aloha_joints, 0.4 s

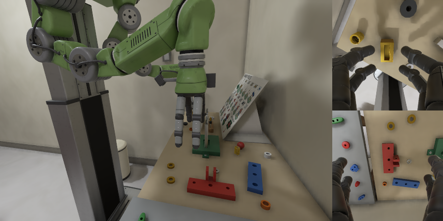R joints 6 -26 82 57 59 -147 -36, 460 -235 186, 0 0 -100, 0 100 0, 126, tips 18 -74 147, 18 74 147, -18 74 147, -18 -74 147. L joints 36 -35 78 49 143 112 -127, 365 400 57, -1 0 -100, 58 -82 0, 41, tips 18 29 147, 18 -29 146, -18 -29 147, -18 29 146. Torso joints 767. Base. Camera 513 -601 345, -30 91 -28, 95 29 -6
[0.621, -0.613, 1.359, 0.853, 2.503, 1.958, -2.219, 0.33, 0.018, 0.029, 0.147, 0.018, -0.029, 0.146, -0.018, -0.029, 0.147, -0.018, 0.029, 0.146, 0.098, -0.458, 1.424, 0.992, 1.029, -2.561, -0.637, 1.00, 0.018, -0.074, 0.147, 0.018, 0.074, 0.147, -0.018, 0.074, 0.147, -0.018, -0.074, 0.147, 0.767, 0.000, 0.000, 0.000]

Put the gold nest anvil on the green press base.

[0.624, -0.567, 1.277, 0.832, 2.542, 1.878, -2.180, 0.32, 0.018, 0.027, 0.147, 0.018, -0.028, 0.146, -0.018, -0.027, 0.147, -0.018, 0.028, 0.146, 0.098, -0.458, 1.424, 0.992, 1.029, -2.561, -0.637, 1.00, 0.018, -0.074, 0.147, 0.018, 0.074, 0.147, -0.018, 0.074, 0.147, -0.018, -0.074, 0.147, 0.767, 0.000, 0.000, 0.000]
